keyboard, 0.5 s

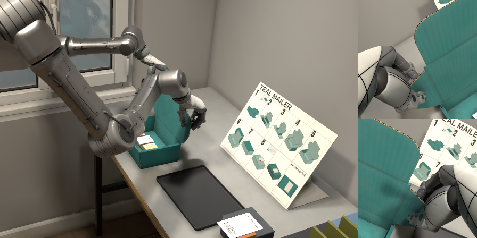R 95 858 1480, -14 98 16, 91 6 42, 9, tips 16 38 134, 25 63 136, 6 63 135, -11 65 131. L -22 857 1730, 1 97 -23, -94 -6 -32, 3, tips 17 -43 133, 24 -61 134, 6 -64 135, -11 -64 131. Base. Camera 1775, 4 50 87, 100 -8 0

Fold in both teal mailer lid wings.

R> x9 thumb 2 6 0 index 0 -7 0 middle 0 -5 0 ring 0 -8 0 L> z3 thumb 0 3 1 index 1 -2 1 middle 0 6 1 ring -1 8 0
